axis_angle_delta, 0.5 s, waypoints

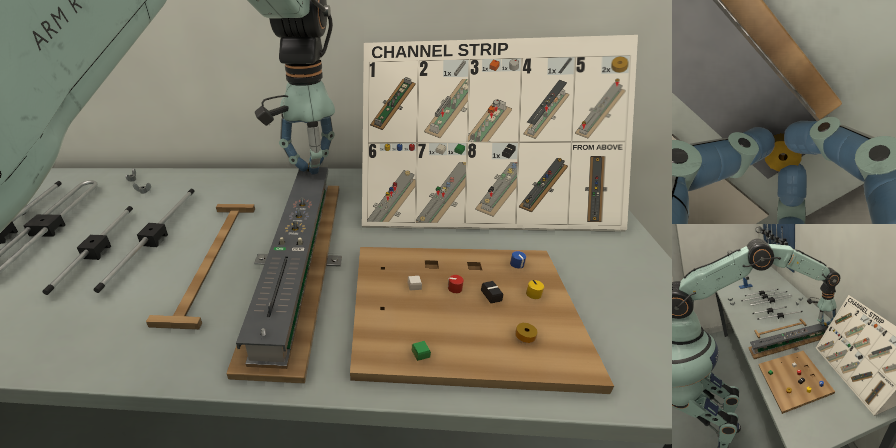R 633 102 56, 0 0 -100, 80 60 0, 15, tips 0 -16 146, 14 1 145, -10 12 145. Base. Camera -8 -227 404, 76 34 -56, 38 -92 -5

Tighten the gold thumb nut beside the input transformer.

position: 0.1 0.0 0.1; rotation: 0.32 -0.42 -0.85 0.4; gripper: 0.0; thumb: 0.1 0.8 -0.3; index: -1.3 0.0 -0.5; middle: 0.7 -1.1 -0.5
base: 0.0 0.0 0.0
